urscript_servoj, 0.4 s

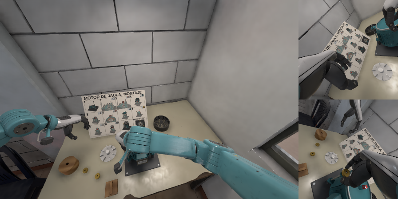R joints 50 5 -72 112 22 -88 44, 358 100 957, 0 0 -100, 75 66 0, 16, tips 13 25 124, 18 68 125, 7 44 70. L joints 24 76 -27 120 66 -53 13, 434 332 987, 0 0 -100, -91 42 0, 48, tips 15 -16 125, 24 -78 125, 6 -79 126. Torso joints 365. Base. Camera 135 -3 1432, 77 -3 -63, -4 -100 0
servoj([0.8717, 0.0955, -1.2628, 1.9581, 0.3923, -1.5392, 0.7669]) # right
rq_move(212) # right
set_thumb([0.013, 0.025, 0.124]) # right
set_index([0.018, 0.068, 0.125]) # right
set_middle([0.007, 0.044, 0.070]) # right
servoj([0.4115, 1.3212, -0.4780, 2.0943, 1.1559, -0.9319, 0.2306]) # left
rq_move(129) # left
set_thumb([0.015, -0.016, 0.125]) # left
set_index([0.024, -0.078, 0.125]) # left
set_middle([0.006, -0.079, 0.126]) # left
set_torso([0.365])
set_base([0.000, 0.000, 0.0000])

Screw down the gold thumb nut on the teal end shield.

rq_move(252) # right
set_thumb([0.002, 0.036, 0.125]) # right
set_index([0.029, 0.056, 0.125]) # right
set_middle([0.007, 0.044, 0.069]) # right
rq_move(128) # left
set_thumb([0.015, -0.015, 0.125]) # left
set_index([0.024, -0.078, 0.126]) # left
set_base([0.000, 0.000, 0.0001])
